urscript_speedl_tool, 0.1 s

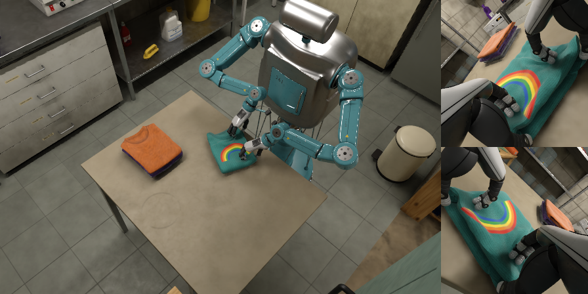R 122 1354 1040, 0 100 0, -81 0 -59, 42, tips 15 18 124, 21 75 126, 4 75 126. L 174 1354 902, 0 100 0, 99 0 11, 42, tips 15 -19 124, 21 -75 125, 4 -75 125. Base. Camera 1381, 2 82 57, 100 -2 0

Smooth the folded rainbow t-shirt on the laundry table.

speedl(in_tool([0.001, 0.001, 0.014, 0.00, 0.00, 0.00]), a=5) # right
rq_move(143) # right
set_thumb([0.000, 0.000, 0.000]) # right
set_index([0.000, 0.000, 0.000]) # right
set_middle([0.000, 0.000, 0.000]) # right
speedl(in_tool([0.000, -0.001, 0.015, 0.00, 0.00, 0.00]), a=5) # left
rq_move(143) # left
set_thumb([0.000, 0.000, 0.000]) # left
set_index([0.000, 0.000, 0.000]) # left
set_middle([0.000, 0.000, 0.000]) # left
set_base([0.000, 0.000, 0.00])
